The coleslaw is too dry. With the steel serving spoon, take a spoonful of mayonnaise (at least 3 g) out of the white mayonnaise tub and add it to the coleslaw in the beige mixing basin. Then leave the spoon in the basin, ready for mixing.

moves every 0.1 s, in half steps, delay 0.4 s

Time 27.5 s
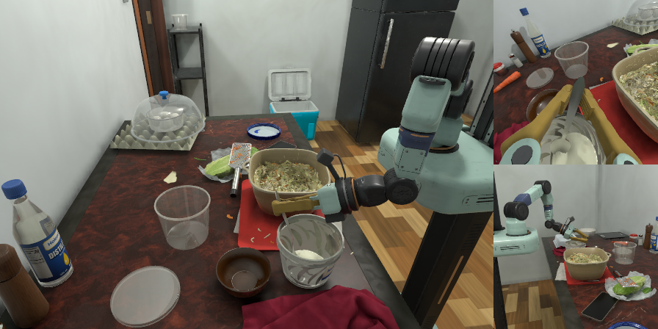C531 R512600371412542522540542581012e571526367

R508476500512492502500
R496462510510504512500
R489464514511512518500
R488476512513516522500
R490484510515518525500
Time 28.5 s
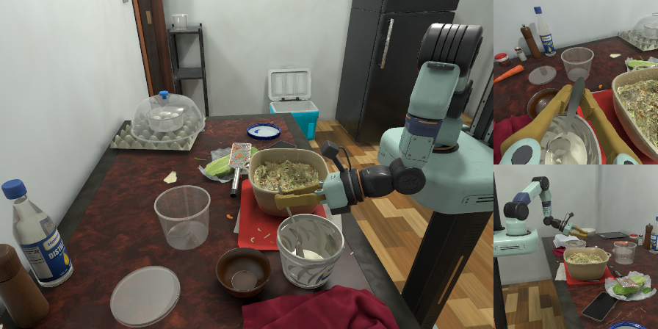C531 R512594371410536523534529589012e573523367

R510514510480500493500
R510514510480498493500
R512516508480494491500
R514520505477488487500
R514518503483482485500
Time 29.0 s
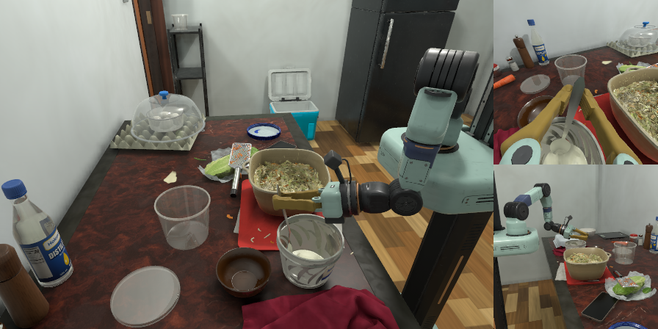C531 R512596372409528530539532587012e572529364

R512510500491480486500
R504494494504486490500
R494478492516494493500
R488470490522496497500
R486470489524496499500
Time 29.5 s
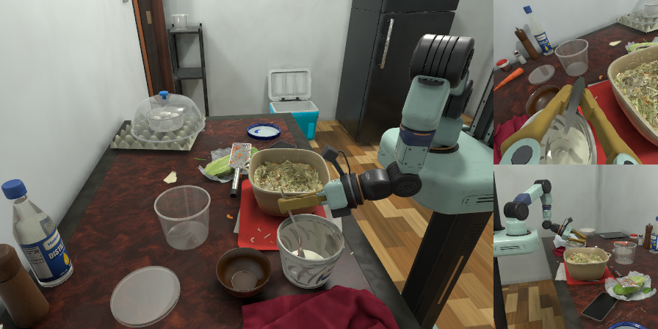C531 R515601374411542516535543583012e570525367

R485476485528496499500
R485484481530496497500
R491492486520496497500
R498498494
hold
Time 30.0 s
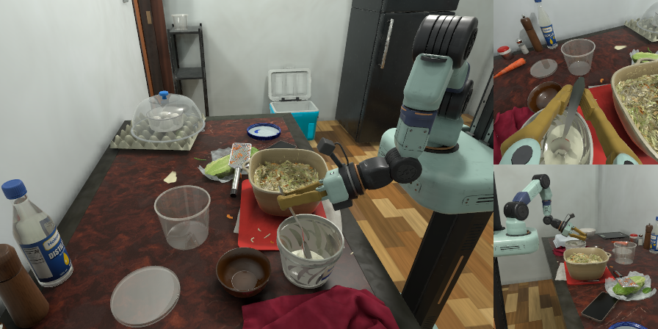C531 R514596372412545515531530590012e572519371

hold
R494498490514498499500
R487496478530496497500
R487496474536494495500
R487498474536492495500
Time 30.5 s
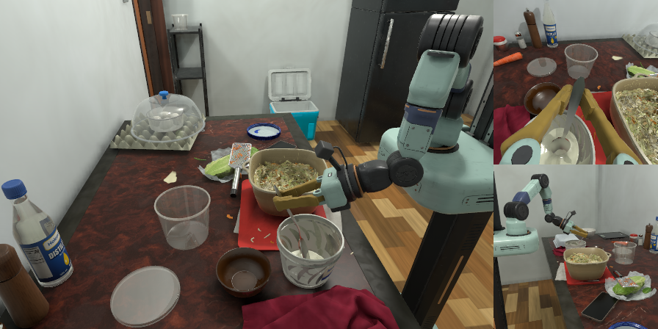C531 R512594369413545519529516594012e574519370

R487502474536492497500
R487506474536494497500
R487518476534494497500
R489530480532494495500
R496528492520498487500
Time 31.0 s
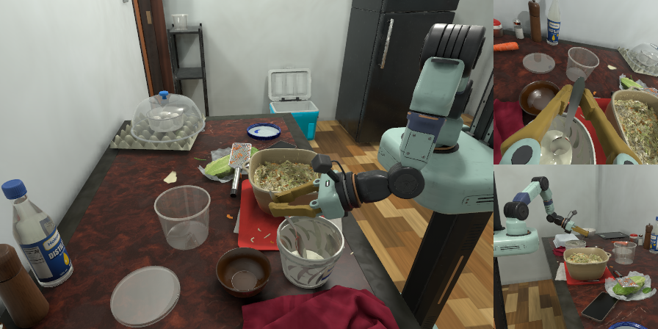C531 R509593364413542527525492596012e574523367

R500522502505502480500
R504518508497506476500
R508516508493508476500
R516508503489510486500
R526500499486510497500
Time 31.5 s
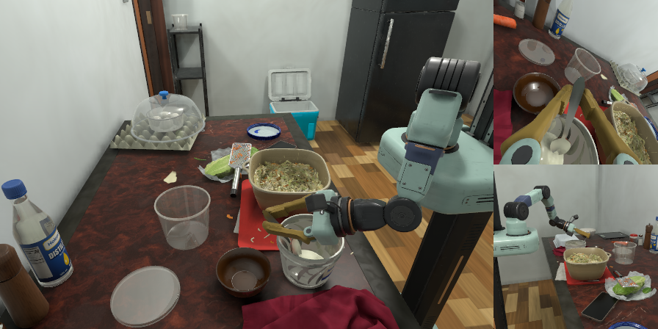C531 R506598359414538535521463591012e572533362

R528498493486510499500
R520496487486508499500
R502480492492504504500
R488464500501500514500
R482466507505496520500
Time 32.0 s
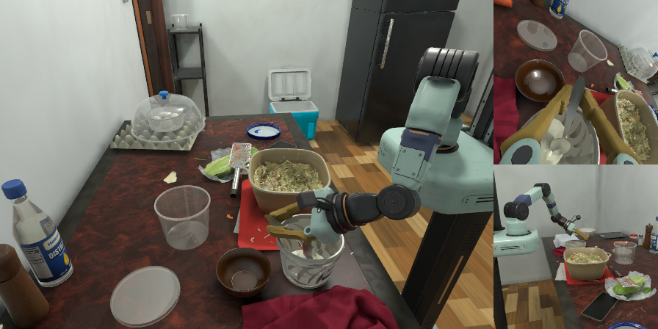C531 R510601360424553537522467592012e572529363

R482476509505496524500
R484484509505494528500
R486490507505494526500
R488500506503496520500
R490512506503498514500
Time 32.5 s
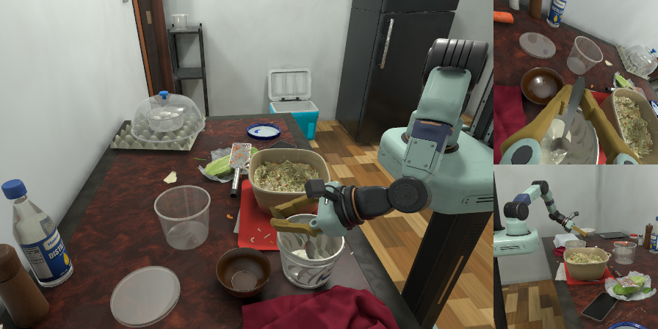C531 R510595359419547536526474593012e574527363

R494516500504498500500
R498514492506498488500
R500512490507500482500
R500514492507502482500
R502518490507506478500
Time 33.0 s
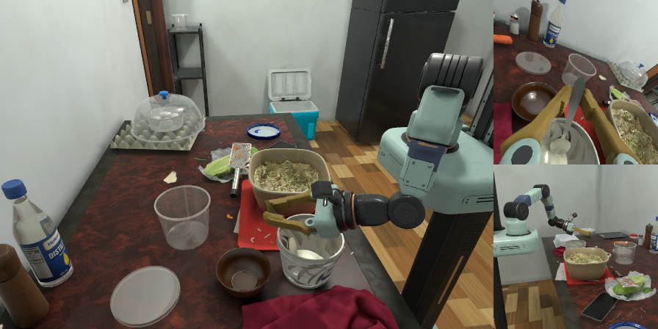C531 R506594361411530534528476593012e573532362

R506520488505512474500
R510518490501516476500
R510510494495518484500
R504484506490514500500
R499460518485508517500
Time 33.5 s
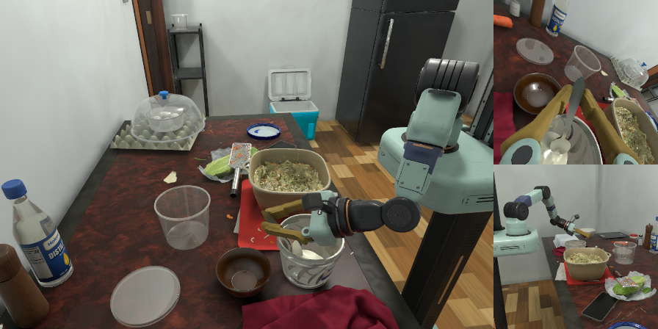C531 R506599359417541538525466591012e572534361

R501460524483504525500
R503472528483506527500
R505482528483506529500
R507486528483506529500
R507490528483506527500
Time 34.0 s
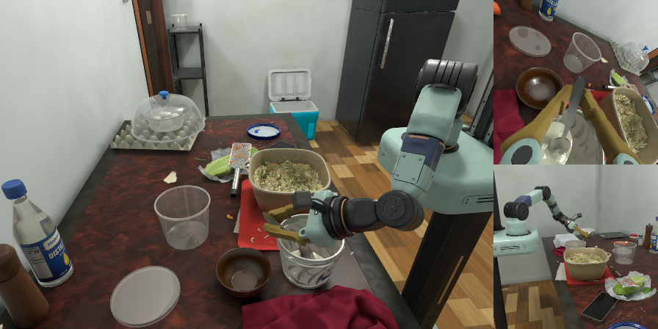C531 R507597359425549545533470589012e572532362

R507494528481506527500
R507506526483506523500
R505516522487506519500
R503518518486504505500
R503516514486502491500
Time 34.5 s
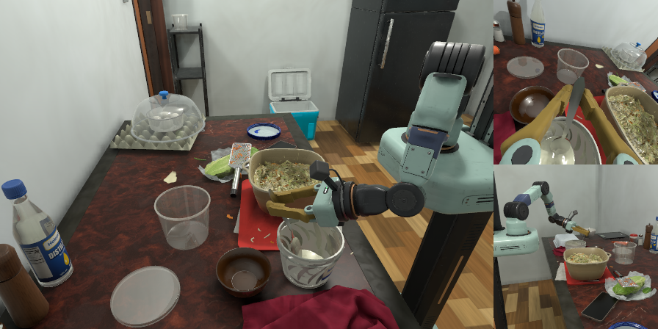C531 R509592366416536541542494591012e573528364

R504512512483502485500
R506514512485500485500
R504514510485500487500
R506514508485500485500
R512518506483500483500
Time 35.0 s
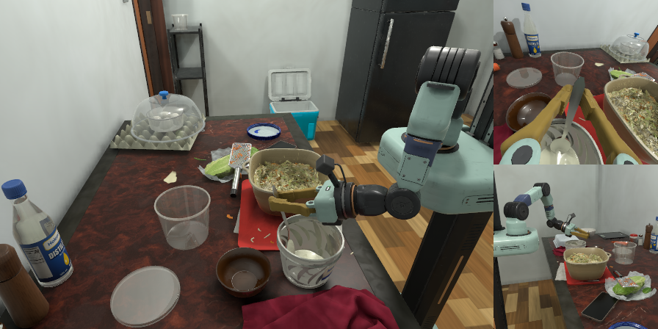C531 R510595371414533540545511588012e572528364

R514518503483500483500
R508492502492502490500
R500464502504502502500
R498452498512502512500
R500452494519502515500
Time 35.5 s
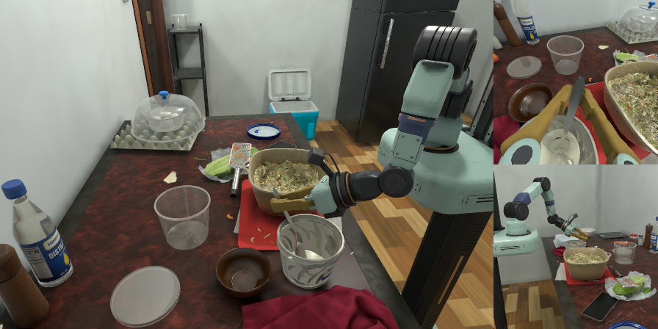C531 R512599373420550534548518586012e572522369

R502456490521504517500
R504460490519504515500
R504476494512502510500
hold
R500498502500500502500
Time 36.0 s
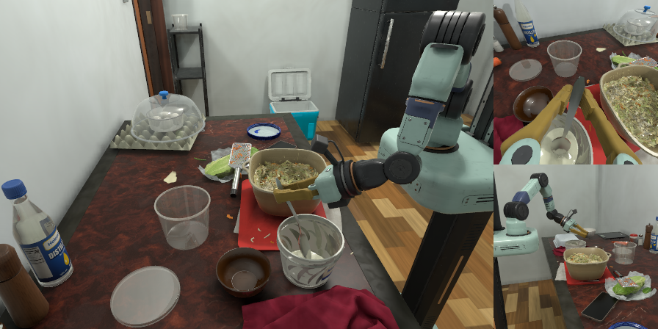C531 R513591373420548537548515586012e575518370

hold
hold
hold
R498516504488502496500
R496532506476506495500
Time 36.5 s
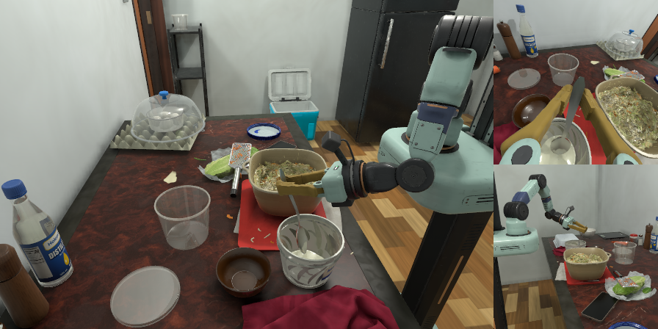C531 R514586372417538542549511586012e576519368

R498540508470506493500
R500540506468506493500
R500542506470506493500
R500544504472506493500
R500540498482502495500
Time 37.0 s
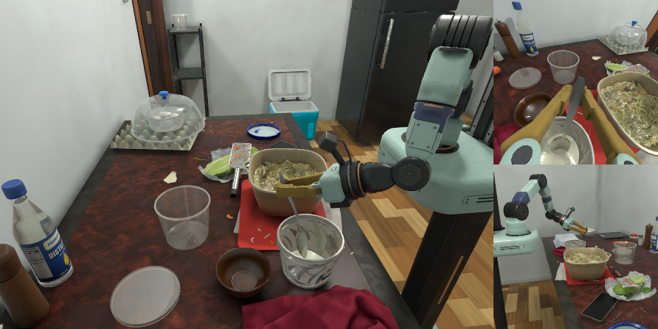C531 R513589372419542540551518584012e575519369

R502532490494498496500
R507514480508492494500
R511500476516484489500
R509496480517480483500
R504500488517480479500
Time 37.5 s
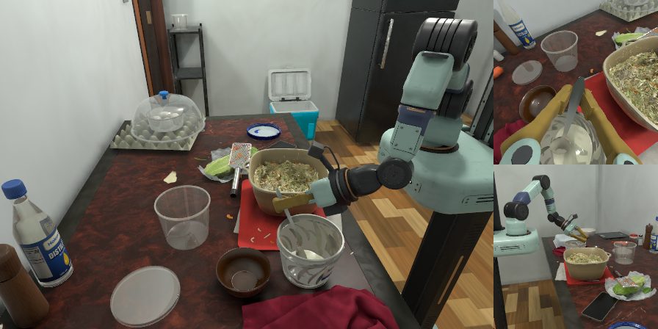C531 R513600373423555532556535575012e572521370

R496504498517484477500
R492506504517488477500
R488504506509490478500
R484504509501492480500
R484506511497492480500
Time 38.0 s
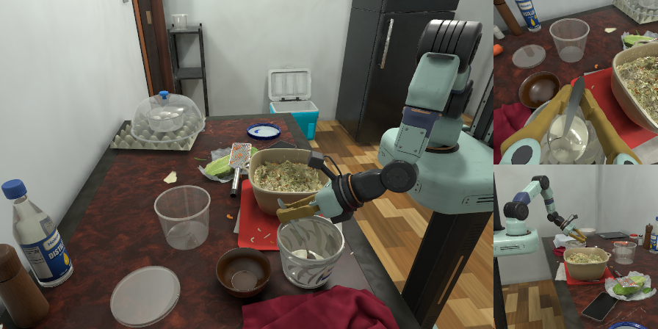C531 R515602368426561528548519585012e573520369

R484506509495494480500
R486502513491502480500
R489498516489510480500
R493496516487514480500
R493498516487514480500
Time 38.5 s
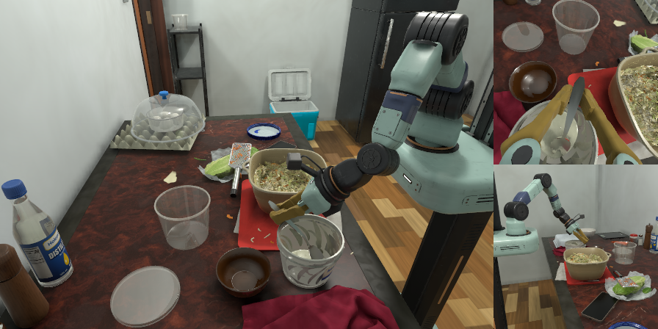C531 R511604370438574526542504591012e569518376

R491502514489514476500
R488504512489514472500
R490506508487512470500
R492508506487512470500
R494504504487508472500
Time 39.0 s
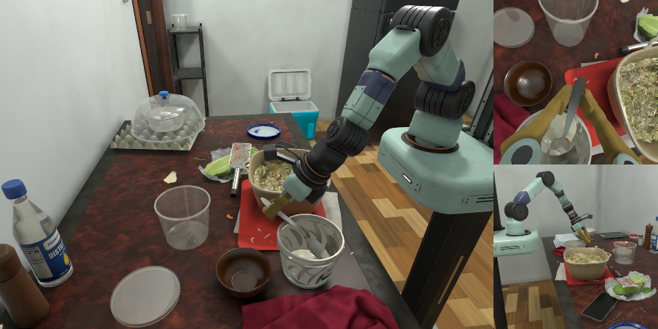C531 R509603374453586522550505586012e566517381

R494500504485506475500
R494498502485506475500
R496500502487506476500
R498500500491502484500
hold
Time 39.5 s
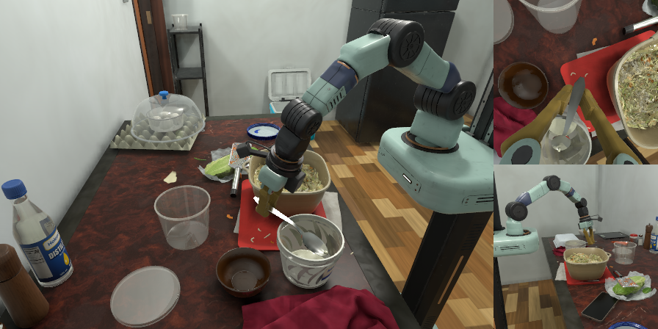C531 R506605376479597515560500580011e559522385

hold
hold
hold
hold
hold
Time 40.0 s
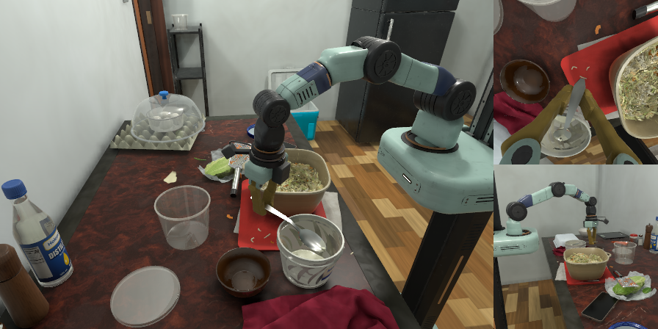C531 R505605377496600506563498578010e553529388

hold
hold
R492488494508492510500
R486476489519484519500
R485470485523480525500
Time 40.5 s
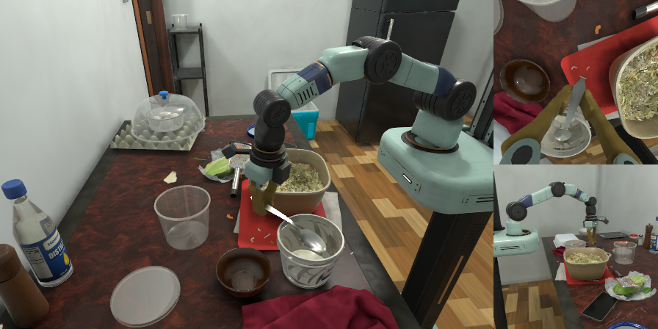C531 R505605377496600506563498578010e554529388

R487470482523480525500
R491472480523480525500
R493476480521480525500
R497478478521480525500
R499478478523480523500
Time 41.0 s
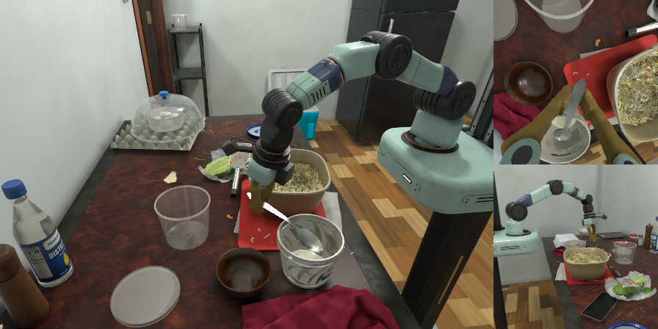C531 R503601375483597516555496583010e557526385

R503480476523480523500
R505484476521480523500
R505492476519478521500
R505498476519478517500
R507502476517478515500
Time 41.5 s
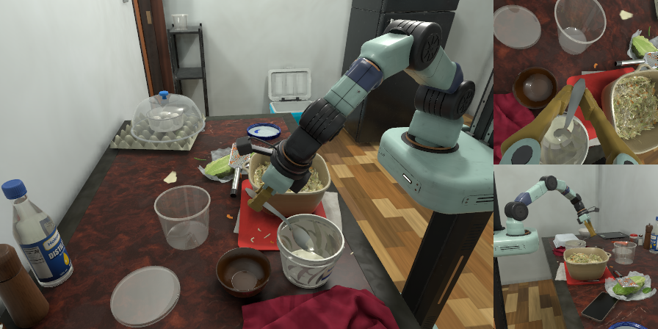C531 R501594369457585530541488591010e564522378

R509506476517476515500
R511508478517476515500
R513508477517476513500
R515508477517476513500
R515512481515478513500
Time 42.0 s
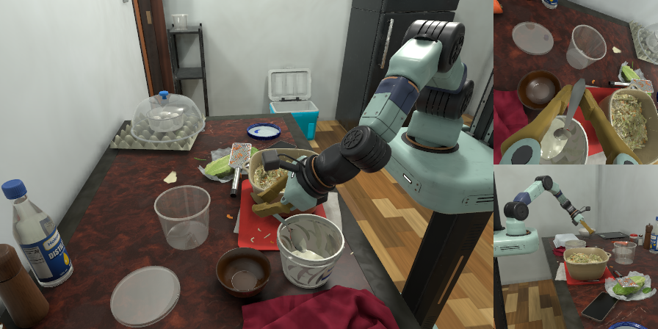C531 R503592362434568533523476594010e570522371

R510520492508486510500
R504528502504496502500
R500526508502504490500
R500520510499508480500
R502516510497508476500
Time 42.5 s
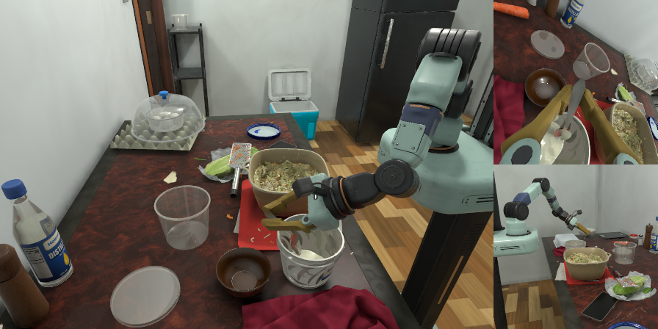C531 R506595356421555528508465593011e573524367

R506514508495508478500
R514508505491510486500
R522500505488510494500
R524498499486510497500
R520496493488508498500
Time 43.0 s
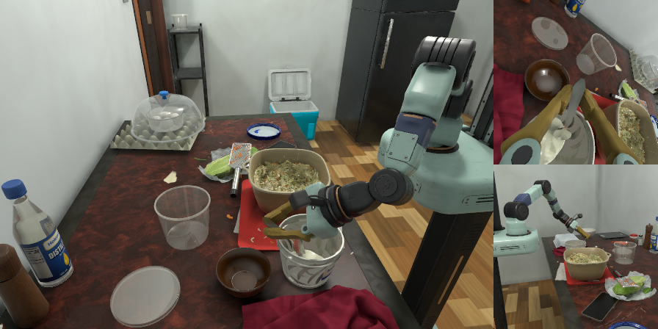C531 R507601358427562530507463593011e571526366

R504482494492504504500
R490464498498500512500
R484466503501496520500
R484476505503494526500
R484484505503494526500
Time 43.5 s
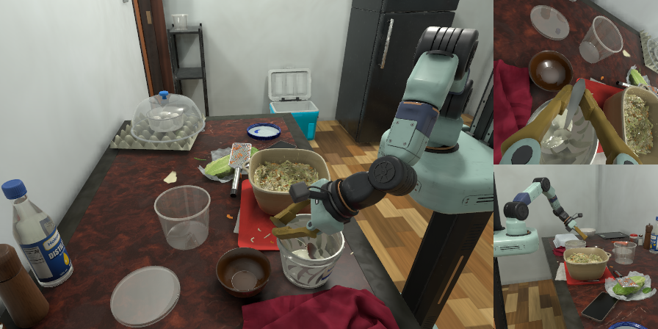C531 R512601358434569529512473595011e572523368

R486488505501496526500
R488500504501496522500
R492512502503496514500
R496518498506498498500
R498518492509500486500
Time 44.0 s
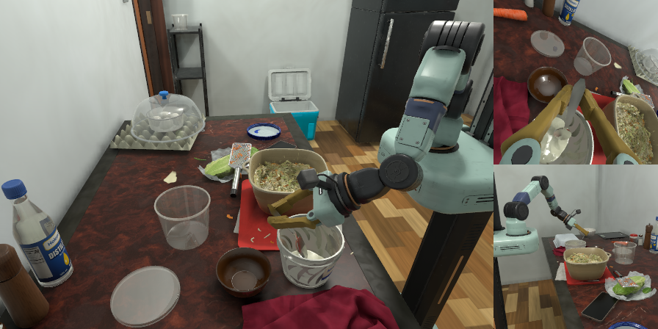C531 R508594358422557526514475596011e574521368

R500516490511500480500
R502516490511500478500
R506514490509506480500
R512512488507510484500
R515514485507512486500
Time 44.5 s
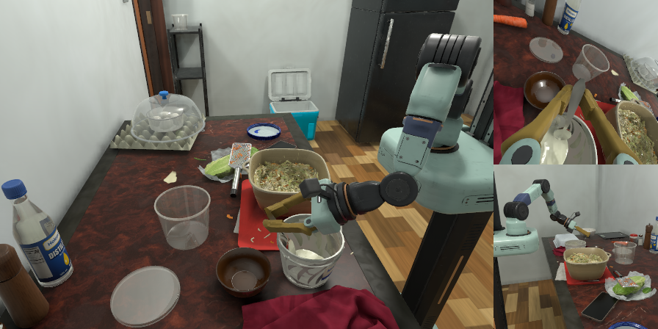C531 R506597358418551527513471595011e572525366

R514510487506512488500
R504488496498508498500
R494464504490502512500
R491460514485498523500
R493470520483498527500
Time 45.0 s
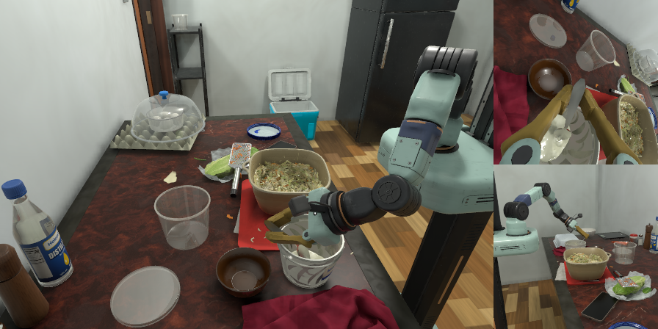C531 R508601354430561537514461591011e572530363

R495478522483498529500
R495486522483498529500
R495500518485498523500
R496512512491500514500
R496516504498500500500
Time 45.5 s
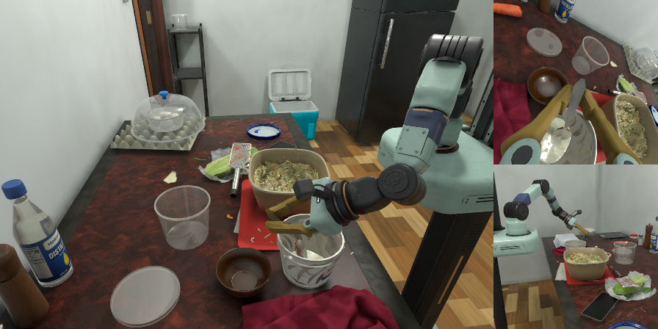C531 R508594356424556533519471594011e573525366

R496514496503500486500
R498514492505500478500
R500514492505500476500
R504516488505502476500
R505516484505504476500
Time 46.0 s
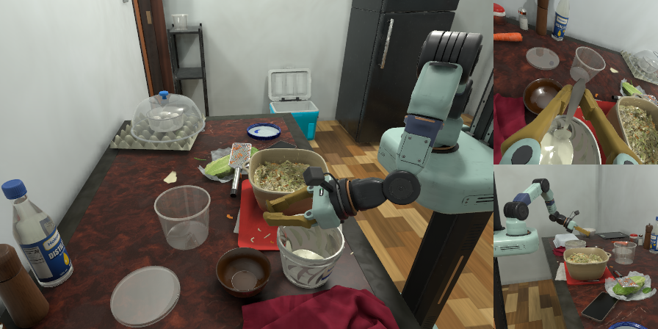C531 R506595360415546526521484596011e573524366

R509518484505504476500
R510514488503504480500
R504484504492504498500
R499458520483506517500
R499464520487506515500
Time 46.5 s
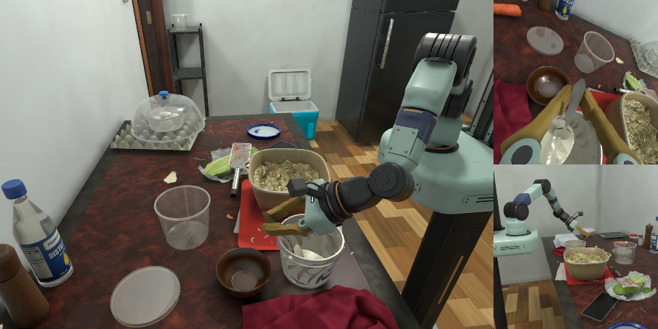C531 R507599357428562531519475595011e571525367

R500486508496504506500
R498498500
hold
hold
hold
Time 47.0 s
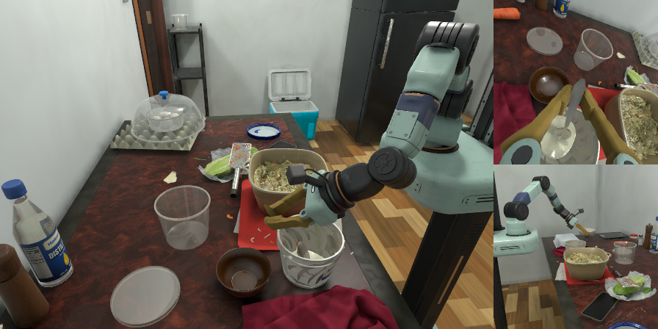C531 R508595358429564529523482596011e572521369

hold
R500498502
hold
hold
hold
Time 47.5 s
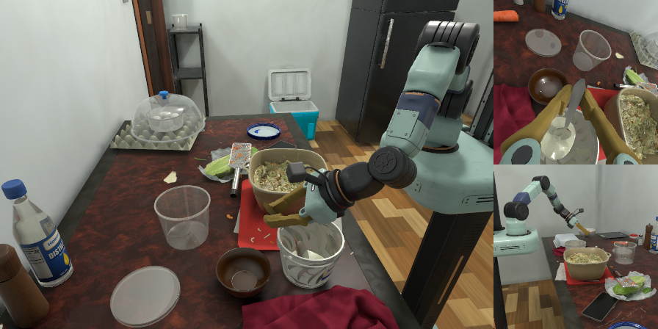C531 R507594358429564530523482596011e572521369

R503492514490504512500
R507486528481506525500
R509484536475508529500
R509488536475508529500
R511492534475508529500
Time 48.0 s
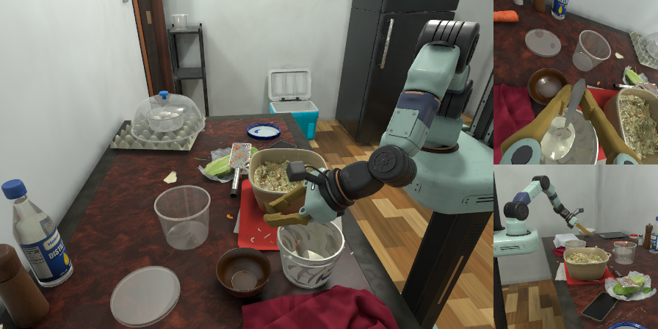C531 R507594358429564530523482596011e572521369

R511498530477508527500
R503510518487506517500
R496524508494504506500
R498524506490502494500
R502516510484500489500
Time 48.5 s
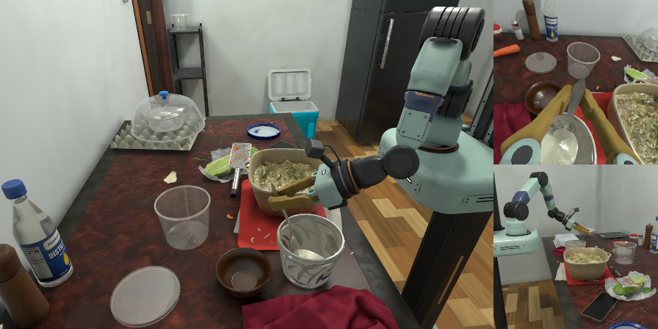C531 R510591367416549522530509595011e574517372

R505512514481500485500
R507514514481500485500
R510516512481498485500
R516516509481496487500
R520516507481494487500
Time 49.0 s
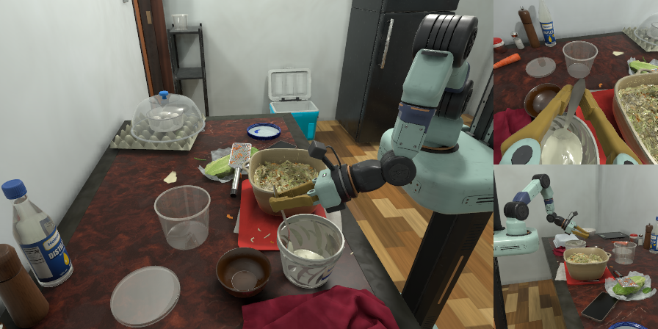C531 R510595370415549519533521592011e572519372

R520514507484496489500
R508492506494500496500
R496470502504504506500
R490468494510508512500
R488478492515510517500
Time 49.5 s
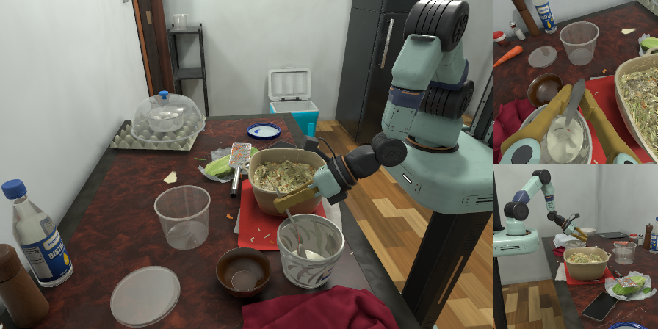C531 R514600373422562506533534588011e571514379

R488486490515510519500
R488490490515510517500
R490502490511508514500
R494514494506504510500
R500518502494502502500
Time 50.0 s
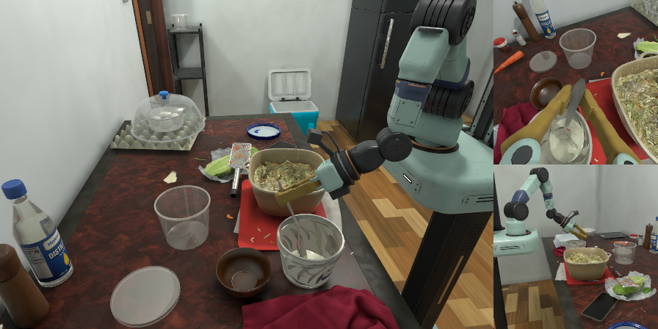C531 R513595373419557512536532588011e573513377

R506516508484500495500
R510516512478500491500
R512516512478500491500
R514514509482494491500
R518512507486488493500
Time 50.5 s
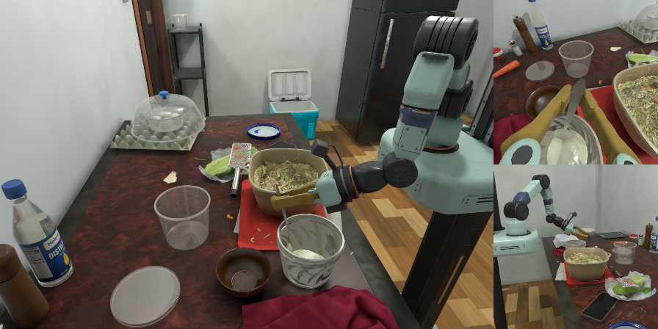C531 R511596371415548520538531587011e572519371

R520512505488486492500
R518508505488488494500
R508490504494496498500
R494472502502504504500
R482470495512512512500
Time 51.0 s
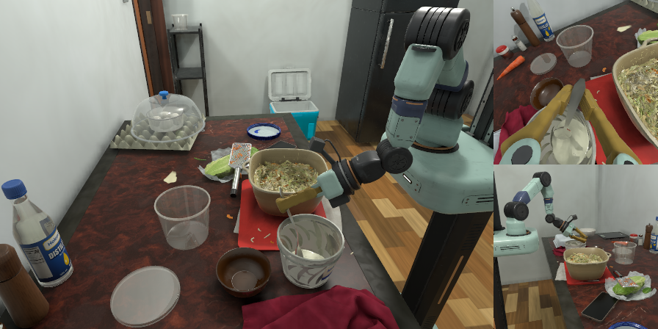C531 R515600373417556508537542583011e571517375

R476482489517516515500
R482500489515514513500
R488514492
R492520494496496496500
R494518492490486488500
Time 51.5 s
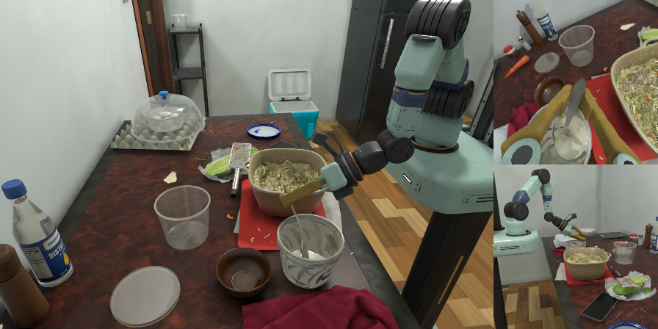C531 R515596374417555506535544583011e572514377

R496514490487482482500
R498512488489480482500
R502512488493480482500
R504512490497480484500
R512502488506480488500
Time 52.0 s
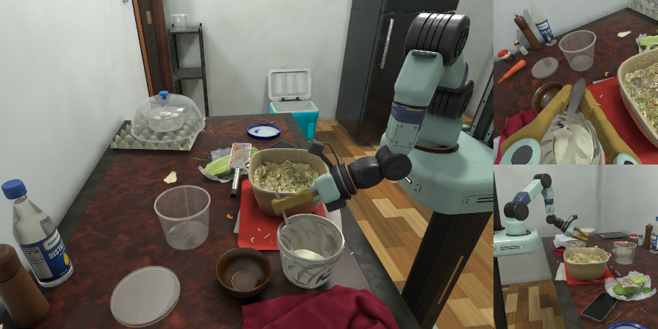C531 R512599371416553510536542583011e570519374

R518492487512484494500
R508478500508496498500
R495470514502510500500
R493478514
R496492506500506500500
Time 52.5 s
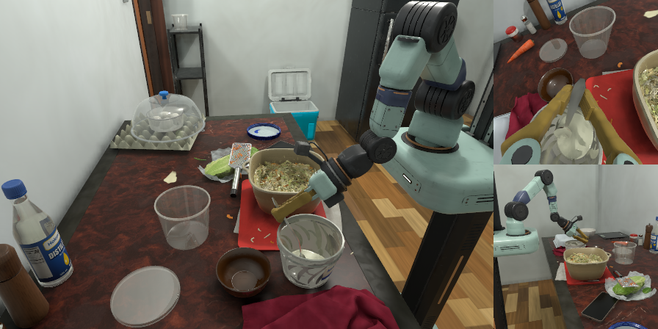C531 R513602368425565493525539589011e570514380

hold
hold
hold
hold
hold
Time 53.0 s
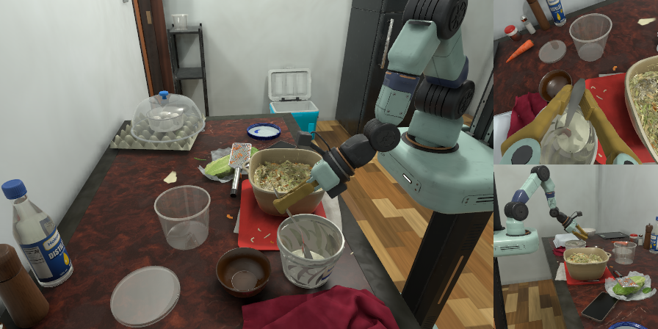C531 R513597369425566497529537588011e572511382

R500502506500512498500
R500506512500524498500
R503508514498530498500
R502508512498530496500
R502518504500520496500
